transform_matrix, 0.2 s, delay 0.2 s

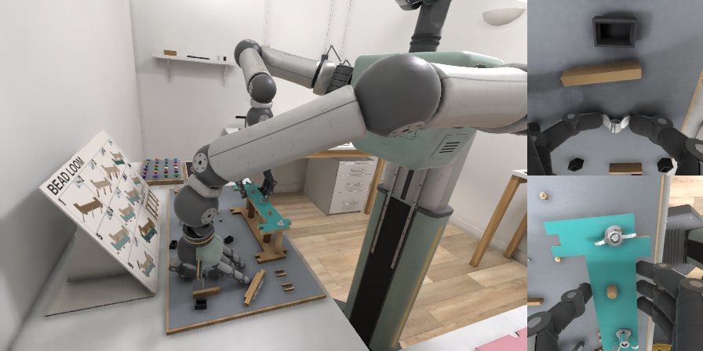R 406 -182 110, -1 0 -100, -100 8 1, 47, tips 0 -34 145, 23 30 147, 0 31 146, -23 31 147. L 614 8 13, -11 -27 -96, 94 -34 -1, 25, tips 0 23 129, 23 -103 129, 0 -20 131, -23 -91 139. Camera 720 466 456, -43 -82 -37, -90 43 9
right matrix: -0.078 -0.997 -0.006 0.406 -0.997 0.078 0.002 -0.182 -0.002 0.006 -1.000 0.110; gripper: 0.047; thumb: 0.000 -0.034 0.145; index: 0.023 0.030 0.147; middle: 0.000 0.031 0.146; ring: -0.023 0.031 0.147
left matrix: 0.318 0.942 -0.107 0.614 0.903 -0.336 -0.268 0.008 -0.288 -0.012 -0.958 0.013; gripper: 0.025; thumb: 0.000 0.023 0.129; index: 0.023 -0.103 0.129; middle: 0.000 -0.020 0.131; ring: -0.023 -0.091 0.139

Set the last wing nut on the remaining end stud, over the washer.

right gripper: 0.032; thumb: 0.000 -0.022 0.143; index: 0.023 0.025 0.146; middle: 0.000 0.025 0.145; ring: -0.023 0.025 0.146
left matrix: 0.320 0.942 -0.098 0.615 0.902 -0.334 -0.274 0.007 -0.291 -0.001 -0.957 0.019; gripper: 0.010; thumb: 0.000 0.018 0.127; index: 0.023 -0.095 0.135; middle: 0.000 -0.011 0.127; ring: -0.023 -0.087 0.141
